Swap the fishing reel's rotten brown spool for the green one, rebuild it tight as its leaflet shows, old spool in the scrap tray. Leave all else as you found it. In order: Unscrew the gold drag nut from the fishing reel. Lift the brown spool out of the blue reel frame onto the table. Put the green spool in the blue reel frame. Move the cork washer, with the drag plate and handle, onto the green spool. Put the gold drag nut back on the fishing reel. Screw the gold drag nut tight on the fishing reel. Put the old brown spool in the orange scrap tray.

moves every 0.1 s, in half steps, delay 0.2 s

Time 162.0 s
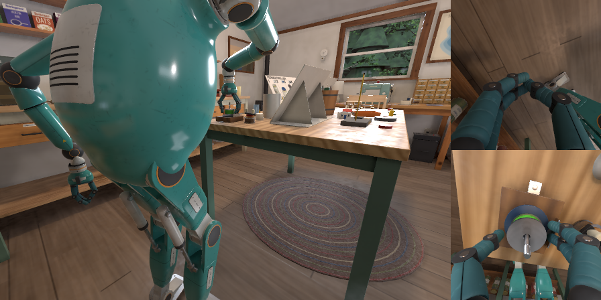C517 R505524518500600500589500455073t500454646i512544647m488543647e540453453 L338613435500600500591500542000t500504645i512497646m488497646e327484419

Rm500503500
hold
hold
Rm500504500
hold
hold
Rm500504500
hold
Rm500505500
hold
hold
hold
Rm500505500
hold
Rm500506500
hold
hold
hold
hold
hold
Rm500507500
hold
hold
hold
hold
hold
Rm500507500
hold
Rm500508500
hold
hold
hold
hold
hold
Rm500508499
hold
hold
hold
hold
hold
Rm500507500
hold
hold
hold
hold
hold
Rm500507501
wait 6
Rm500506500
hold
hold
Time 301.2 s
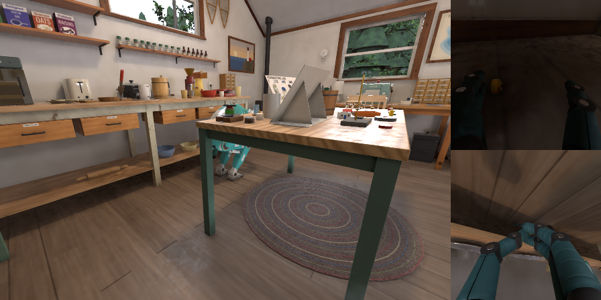C517 R534673874440578517486510402000t500497644i512503645m488502646e601619798 L427727905451532581587505550126t500575646i512426647m488426647e477641831

L507500505
L507500505
L509500507
L509500507
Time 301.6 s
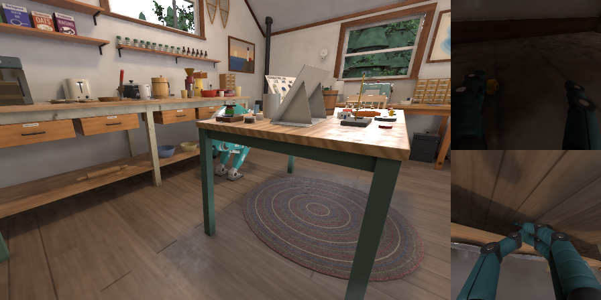C517 R534673874440578517486510402000t500497644i512503645m488502646e601619798 L429727907451532581587507549126t500575646i512426647m488426647e478641833

L507500507
L507500505
L507500505
hold
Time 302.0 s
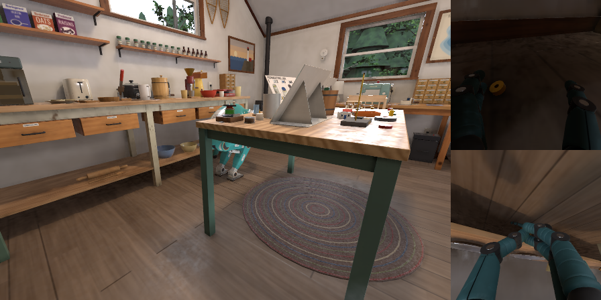C517 R534673874440578517486510402000t500497644i512503645m488502646e601619798 L431727908451532581587507549126t500575646i512426647m488426647e479641834

hold
hold
L500490498502502500500
L504482501504504503500
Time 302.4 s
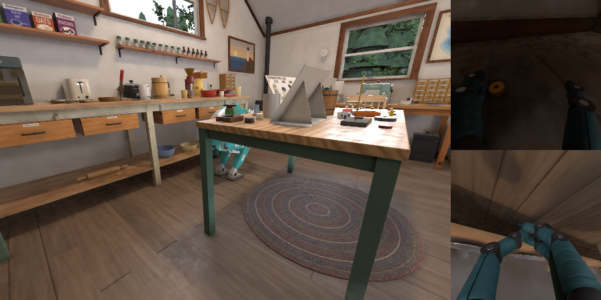C517 R534673874440578517486510402000t500497644i512503645m488502646e601619798 L431727909451532581587507549126t500575646i512426647m488426647e480641834

L509486506
L512492512502502500500
L514496514500502500500
L514500514500504500500
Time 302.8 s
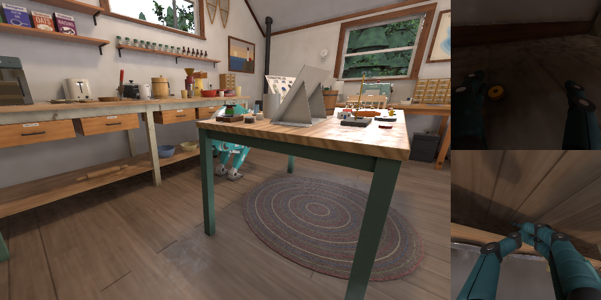C517 R534673874440578517486510402000t500497644i512503645m488502646e600619798 L433724910453530583588507548126t500575646i512426647m488426647e481642830

L509506509498502500500
L503510505
L500512502498500498500
L500510500498500498500
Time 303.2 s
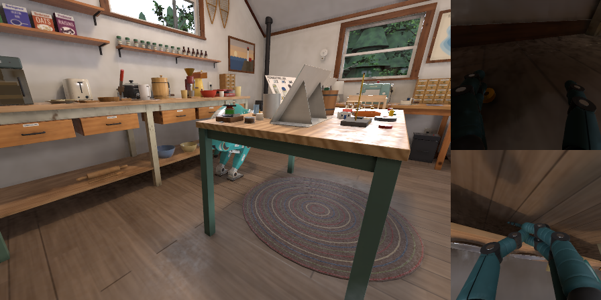C517 R534673874440578517486510402000t500497644i512503645m488502646e601619798 L435725912454531583588507546126t500575646i512426647m488426647e482642832

L500510500496500499500
L500512500
L500508502498500498500
Lm500501500
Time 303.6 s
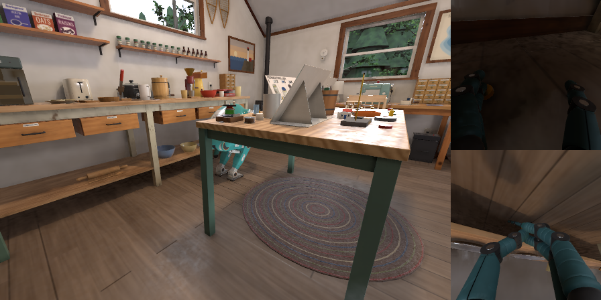C517 R534673874440578517486510402000t500497644i512503645m488502646e600619798 L435727912454533583588507546126t500575646i512426647m488425647e481641835

hold
Lm500503501
L501504496
Lm500503501
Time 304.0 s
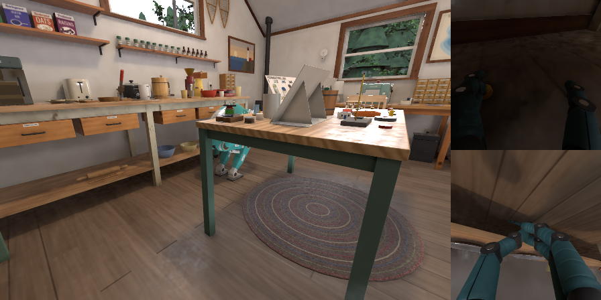C517 R534673874440578517486510402000t500497644i512503645m488502646e601619798 L435727913454533582588508546126t500575646i512426647m488424646e480641837

Lm500503501
Lm500503501
hold
Lm500503501
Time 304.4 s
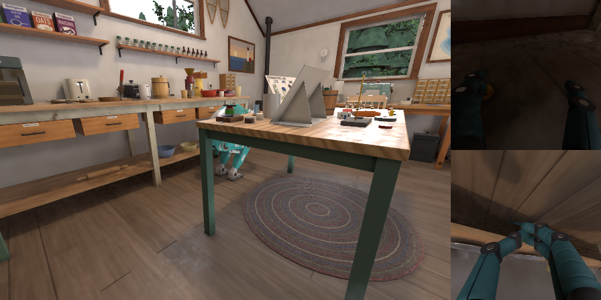C517 R534673874440578517486510402000t500497644i512503645m488502646e601619798 L435727912454533582588508546126t500575646i512426647m488425646e480641836

hold
Le488500500
hold
L505506495m500504502
L509504491501502496500
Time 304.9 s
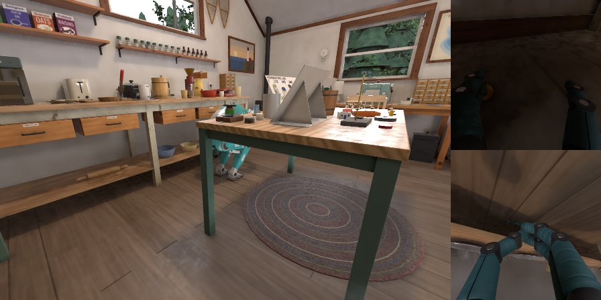C517 R534673874440578517486510402000t500497644i512503645m488502646e600619798 L435727912454533582588508546126t500575646i512426647m488425646e479641836

L517504484
L521504481501502496500
L524504479
L526504478499504496500
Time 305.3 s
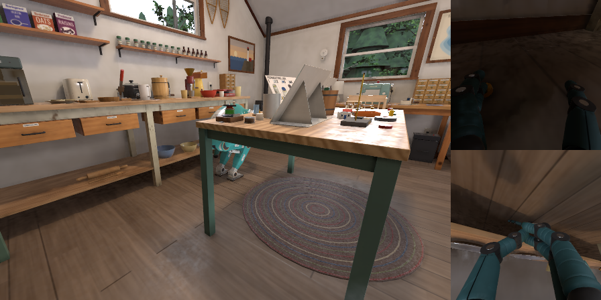C517 R534673874440578517486510402000t500497644i512503645m488502646e600619798 L437727911455533583589508545126t500575646i512426647m488427647e480641834

L528504476e506504462
L528504476500502498500m500502501e507502471
L526504478500502498500e510502473
L526504478501504496500e512500474
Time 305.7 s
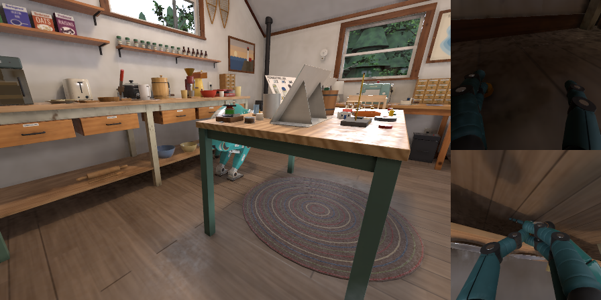C517 R534673874440578517486510402000t500497644i512503645m488502646e600619798 L442727907457534584590508543126t500575646i512426647m488427647e483642826

L526504478
L526502478501502496500m500502500
L528502478498504498500
L526504478m500501500
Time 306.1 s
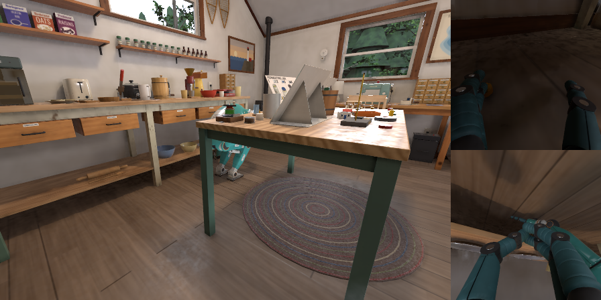C517 R534673874440578517486510402000t500497644i512503645m488502646e601619798 L447727903459534585591507541126t500575646i512426647m488427647e485642821

L521502481500502498500
L519502485501502496500
L514502488
hold
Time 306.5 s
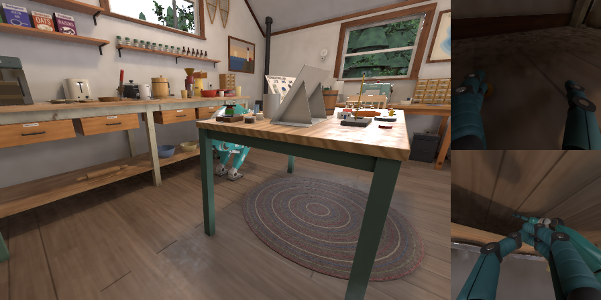C517 R534673874440578517486510402000t500497644i512503645m488502646e601619798 L452727899461534586592507539126t500575646i512426647m488427647e488642816

Lm500501501
hold
Ri500494497m500492497
R514504498t500508496m500493497 L504504499500502498500
R537512494500500498500i500495497m500494497 L510504500500506498500m500501500
R562520490501500496500t500507497i500495498m500494497 L516504499500508498500
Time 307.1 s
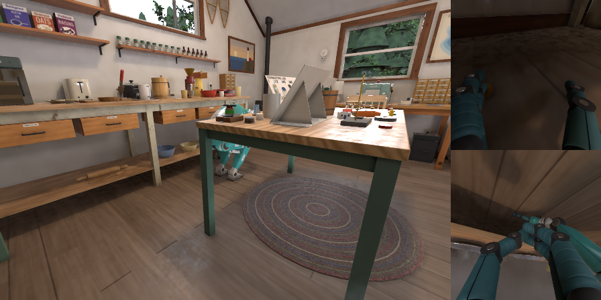C517 R534673874440578517486510402000t500497644i512503645m488502646e601619798 L453727898462534586592507538126t500575646i512426647m488426647e488642814

R581524487501502496500 L520502501500510498500
R592528484499502496500i500495498 L522502501500510498500m500504501
R596530485499500494500t500507497m500495498 L524502502500512498500m500505502
R598528485501500494500t500506497i500496498 L522502500500514498500
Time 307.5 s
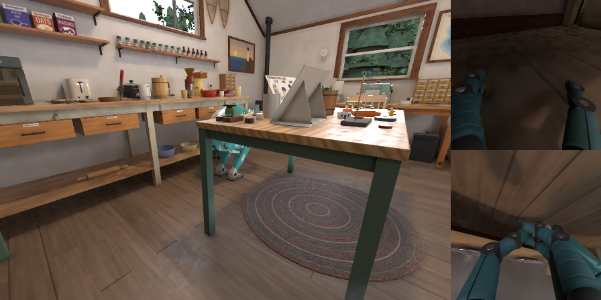C517 R546677872442580517485511402000t500496644i512503646m488503646e607619794 L456728898467534588594507533126t500575646i512426647m488424646e487642814

R598530485501502494500 L524500500500514498500m500505502
R594532485501502494500 L528500500500514498500
R587532486501500494500 L529502498500514498500m500505502
R562534492499500496500 L527502498500516498500
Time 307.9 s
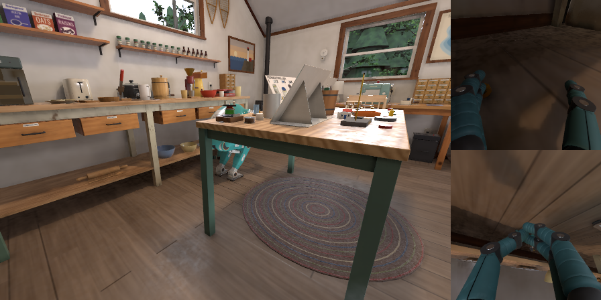C517 R568683869446582518485512402000t500496645i512503646m488503646e616619787 L461728899475534591597507524126t500575646i512426647m488425646e486642813

R531538497499500496500 L531502499500518498500
R506526499 L533500497500518498500
R502512498 L533500495500518498500m500505502
L533500493500518498500
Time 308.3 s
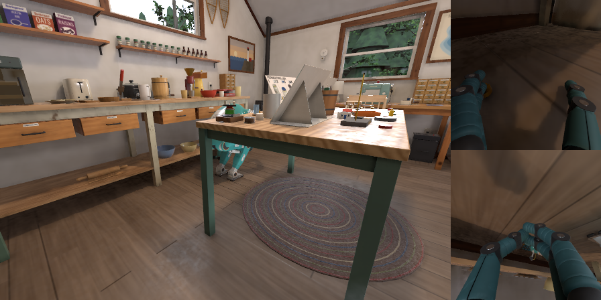C517 R582691867448584518486512402000t500496644i512503646m488503646e619618786 L467728899486534593599508512126t500575646i512426647m488425646e483641812

L533500493500518498500
L534500491500518498500
L536500490500520498500
L536500490500520498500
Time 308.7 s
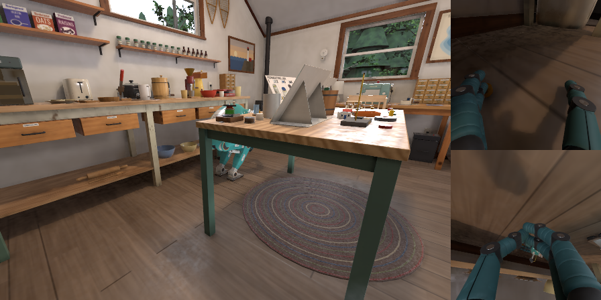C517 R582692866449584518486512402000t500496644i512503646m488503646e618619786 L475728898498534594600507499126t500575646i512426647m488427647e481641810

L534500487500520498500m500502501
L536500488500520498500m500502500
L537500486500520500500m500501500
L535500483500520500500
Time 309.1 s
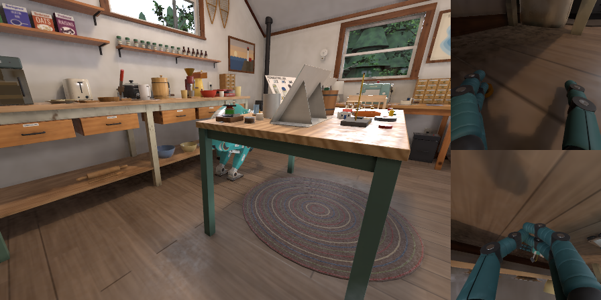C517 R582692866449584518486512402000t500496644i512503646m488503646e618619786 L483728895512534593599507484126t500575646i512426647m488428647e478641809

L535500481500520498500
L535500481500520498500m500499500
L534500479500520500500
L534500477500520500500
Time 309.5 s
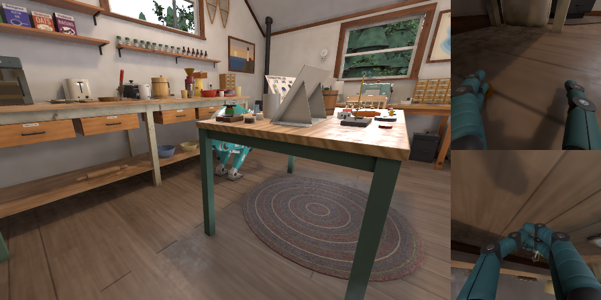C517 R582692866449584518486512402000t500496644i512503646m488503646e618619786 L491728892526534590595506470126t500575646i512426647m488428647e475640808

L534500477500520500500
L532500477500520500500
L530500476500520498500
L530500474500520498500
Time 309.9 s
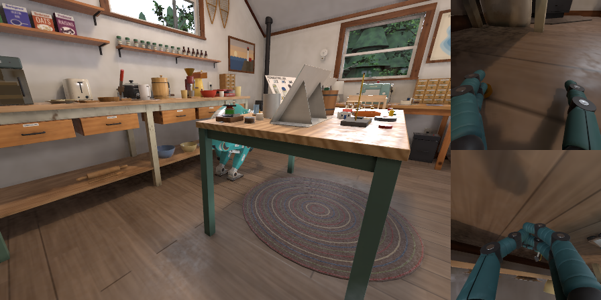C517 R582692866449584518486512402000t500496644i512503646m488503646e618619786 L499728887539535585589507456126t500575646i512426647m488426647e473640808

L530500474500520500500
L529500472500520500500
L527498472500518500500
L525500472500518500500
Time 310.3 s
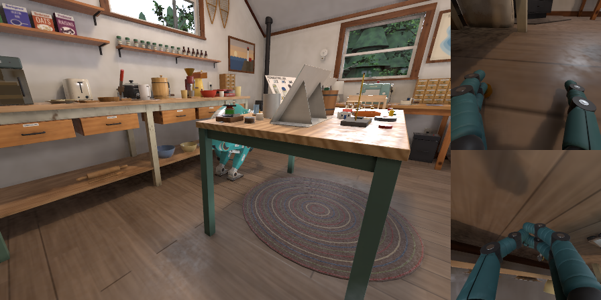C517 R582692866449584518486512402000t500496644i512503646m488503646e618619786 L506728881552534578582506443126t500575646i512426647m488426647e470639808

L525500472500518500500
L522500473500518500500m500499500
L522498473500516500500
L521500473500516500500
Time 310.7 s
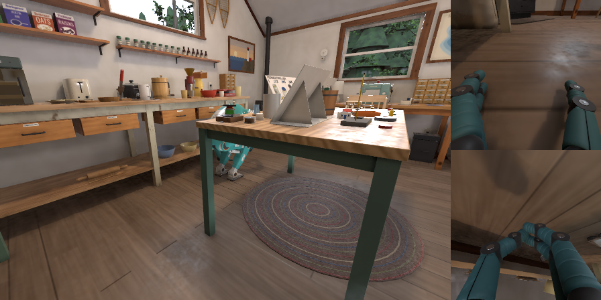C517 R582692866449584518486512402000t500496644i512503646m488503646e618619786 L513728875562535570573506432126t500575646i512426647m488427647e468639808

L519500473500516498500
L516500474500514500500m500501500
L516500474502514500500
L514500476502514500500
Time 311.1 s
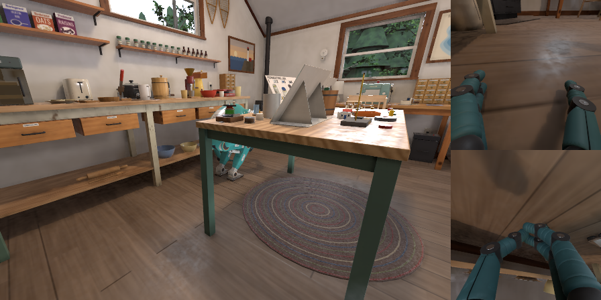C517 R582692866449584518486512402000t500496644i512503646m488503646e618619786 L517728869570534562564506424126t500575646i512426647m488425647e467638809

L514500476500512500500
L512500478500512500500
L511500480500512500500
L509500483500510500500
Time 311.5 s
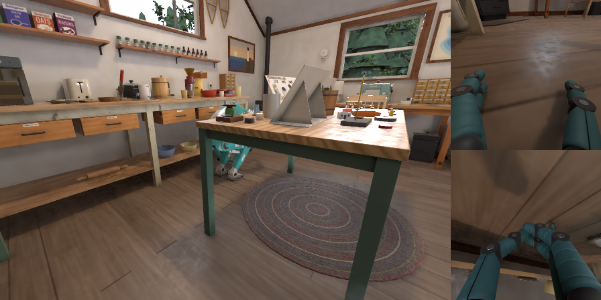C517 R582692866449584518486512402000t500496644i512503646m488503646e618619786 L521728863576534555557507418126t500575646i512426647m488426647e465638809

L508500485500508500500
L506500489500506500500
hold
hold
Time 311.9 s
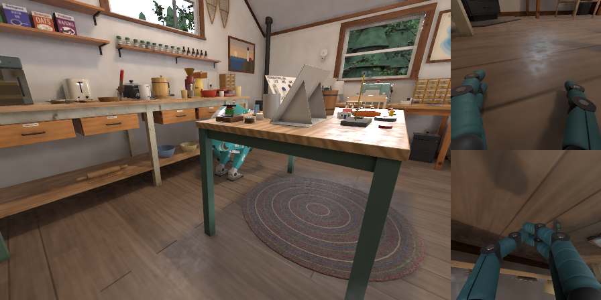C517 R582692866449584518486512402000t500496644i512503646m488503646e618619786 L523728859580534549550507414126t500575646i512426647m488426647e465638809

hold
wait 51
L494492509500494498500
L489486520500488498500
L483484530500482498500
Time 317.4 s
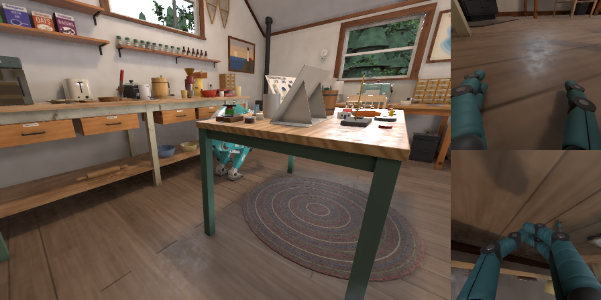C517 R582692866449584518486512402000t500496644i512503646m488503646e618619786 L524728858581534548549506413126t500575646i512426647m488426647e464638810

L478484535500478498500
L478490537500478500500
L475498541500476500500
L475500543500476500500
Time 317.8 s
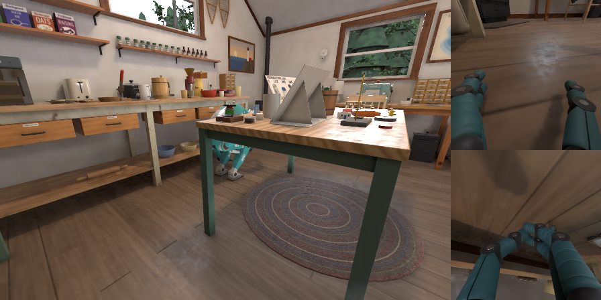C517 R582692866449584518486512402000t500496644i512503646m488503646e618619786 L520724865575533558560506420126t500575646i512426647m488426647e463637806

L477500541500476500500
L478500539500478500500
L476502537500478500500
L481506529500482500500
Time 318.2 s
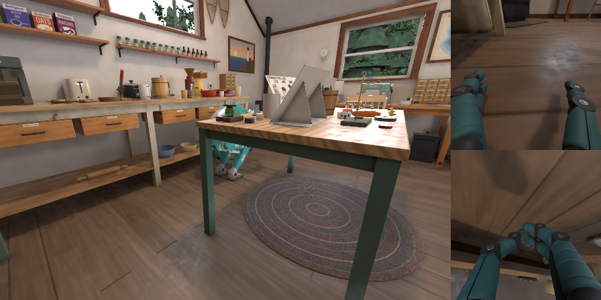C517 R582692866449584518486512402000t500496644i512503646m488503646e618619786 L514724874563533570573506432126t500575646i512426647m488426647e466637805

L491508519498488502500
L496512510
L499514504498498502500
L500514502498500502500
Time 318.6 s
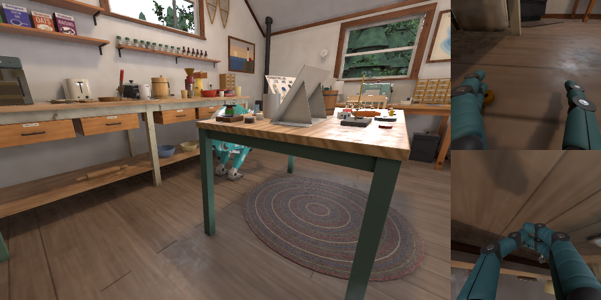C517 R582692866449584518486512402000t500496644i512503646m488503646e618619786 L510725880553533578581506442126t500575646i512426647m488426647e469638806

L500514500498500502500
L503510496498502502500
L506506491498506502500
L506504485498508500500
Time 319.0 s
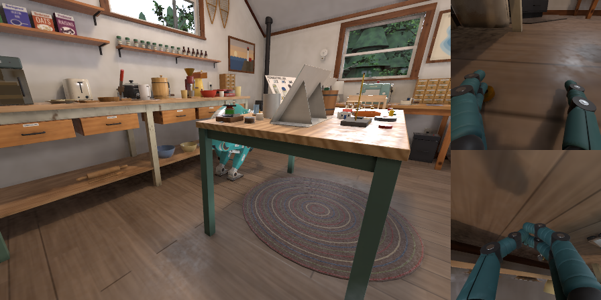C517 R582692866449584518486512402000t500496644i512503646m488503646e618619786 L510728881553535578581506442126t500575646i512426647m488426647e471639808

L509502481498508498500
L512502478498512500500
L514502474498514500500m500504502e497500495
L515502472498514498500m500505502
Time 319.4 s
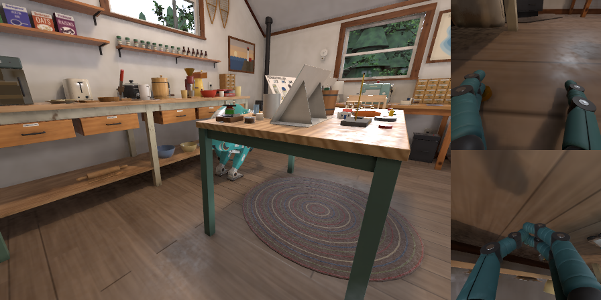C517 R582692866449584518486512402000t500496644i512503646m488503646e618619786 L511728878556535575578507438126t500575646i512426647m488423645e470639808

L515502472498514498500m500505502
L515504472498516500500m500506502
L517504472498516500500m500506502
L517502472498516500500
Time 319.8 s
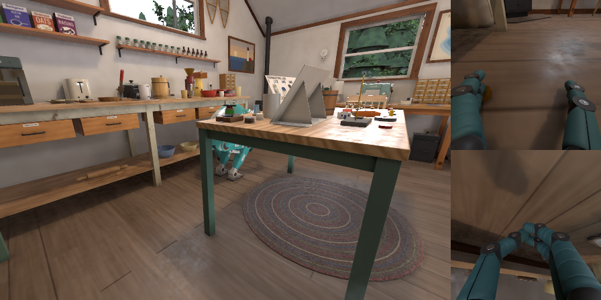C517 R582692866449584518486512402000t500496644i512503646m488503646e618619786 L515728873563535569572507431126t500575646i512426647m488424646e469639808

L515502470498516498500m500507503
L515502470498516498500
L515502472498514500500
L514502476498514500500
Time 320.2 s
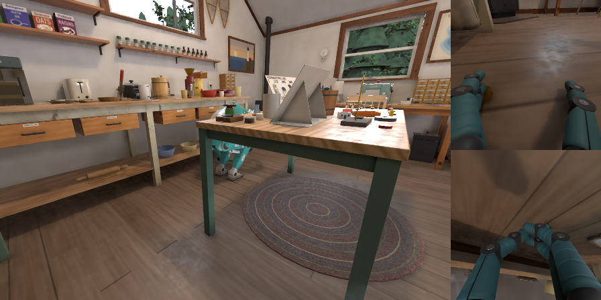C517 R582692866449584518486512402000t500496644i512503646m488503646e618619786 L518728867571535561563507423126t500575646i512426647m488425646e467638808

L512504478498514500500
L509504481498510500500
L509502483496508499500
L506502489
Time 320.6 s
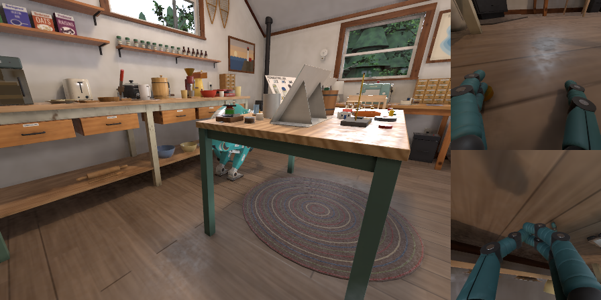C517 R582692866449584518486512402000t500496644i512503646m488503646e618619786 L521728863576536554555508417126t500575646i512426647m488426647e466638809

L503502494498502498500
hold
Lm500505501
hold
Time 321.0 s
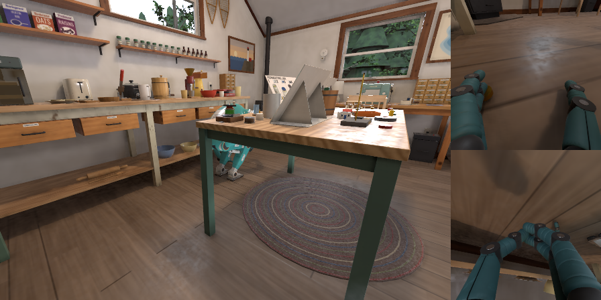C517 R582692866449584518486512402000t500496644i512503646m488503646e618619786 L522728861578536551552507415126t500575646i512426647m488426647e465638809

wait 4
Lm500503502
hold
hold
Lm500503501
hold
hold
hold
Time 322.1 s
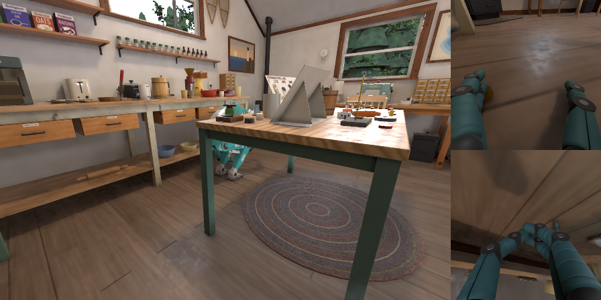C517 R582692866449584518486512402000t500496644i512503646m488503646e618619786 L522728861578535551552507415126t500575646i512426647m488427647e465638809

hold
hold
Lm500502501
hold
hold
hold
hold
hold
hold
hold
hold
hold
Lm500502500
hold
hold
hold
Lm500502501
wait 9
Lm500502502
hold
hold
hold
hold
